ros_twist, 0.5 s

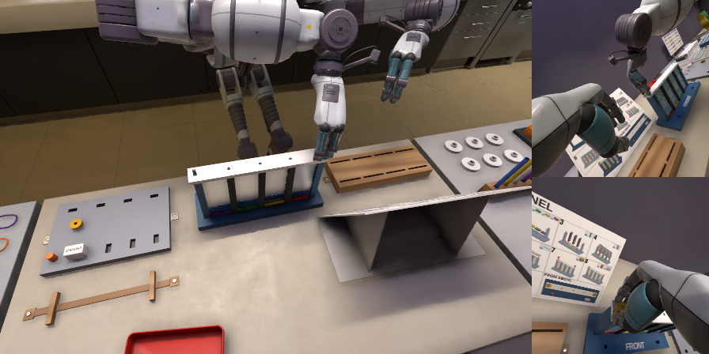R 759 -122 197, 3 0 -100, 84 -54 2, 19, tips 22 37 153, 30 75 154, 6 79 155. L 682 125 242, 32 -32 -89, -62 64 -45, 31, tips 21 -32 153, 30 -83 155, 6 -84 155. Camera 1136 -459 669, -57 27 -78, 40 91 2

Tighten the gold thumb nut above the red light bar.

right_twist: {linear: {x: 0.000, y: -0.001, z: -0.001}, angular: {x: 0.01, y: 0.00, z: -0.43}}
right_gripper: {position: 0.004}
right_thumb: {thumb_x: 0.000, thumb_y: 0.000, thumb_z: 0.000}
right_index: {index_x: 0.000, index_y: 0.000, index_z: 0.000}
right_middle: {middle_x: 0.000, middle_y: 0.000, middle_z: 0.000}
left_twist: {linear: {x: 0.000, y: 0.000, z: 0.000}, angular: {x: 0.00, y: 0.00, z: 0.00}}
left_gripper: {position: 0.031}
left_thumb: {thumb_x: 0.000, thumb_y: 0.000, thumb_z: 0.000}
left_index: {index_x: 0.000, index_y: 0.000, index_z: 0.000}
left_middle: {middle_x: 0.000, middle_y: 0.000, middle_z: 0.000}
